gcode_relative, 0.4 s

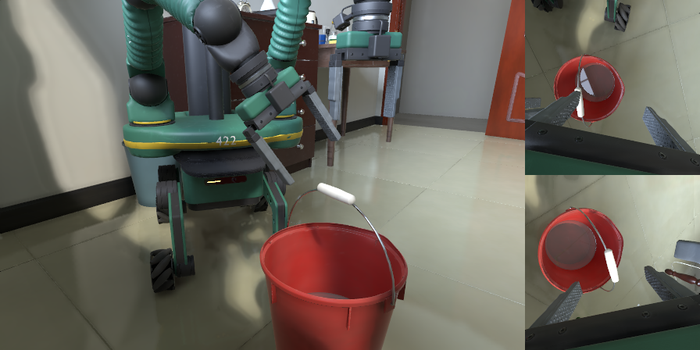R 584 89 464, 11 57 -82, -23 81 53, 110. L 528 223 528, 0 0 -100, 0 100 0, 110. Camera 1099 -139 606, -92 25 -30, 27 96 -1

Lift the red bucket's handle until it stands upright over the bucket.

T1 G91 G1 X-2.8 Y-11.8 Z17.5
